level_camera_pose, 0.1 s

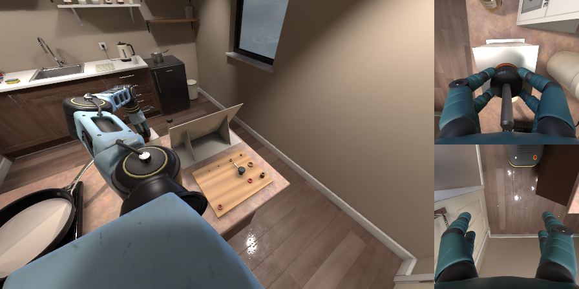R 495 296 -57, 0 100 0, -53 0 85, 112, tips 19 -66 131, 19 66 131, -19 66 131, -19 -66 131. L -392 502 593, 0 100 0, 62 -1 -79, 33, tips 19 24 130, 19 -25 131, -19 -24 131, -19 24 131. Base. Head 58 45. Camera 1581, 0 71 71, 100 0 0
R624574236500600500447500585112t500500500i500500500m500500500r500500500 L402626398500600500562499421033t500500500i500500500m500500500r500500500 B500500500 E500500

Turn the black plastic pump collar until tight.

L402626398500600499551499414018t500485495i500525491m500525491r500475491 E499500
